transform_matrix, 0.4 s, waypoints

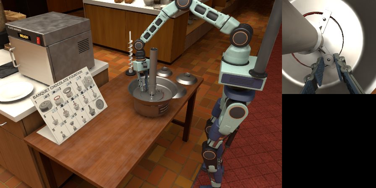R 545 83 138, -18 14 -97, 63 78 0, 28. Base. Camera 151 1313 923, 27 -80 -54, -95 -33 1
matrix: -0.760 0.625 -0.176 0.545 0.609 0.780 0.143 0.083 0.227 0.002 -0.974 0.138; gripper: 0.028
base: 0.000 0.000 0.000

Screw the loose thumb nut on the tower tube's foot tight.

matrix: -0.774 0.607 -0.179 0.544 0.591 0.795 0.139 0.083 0.227 0.002 -0.974 0.138; gripper: 0.038
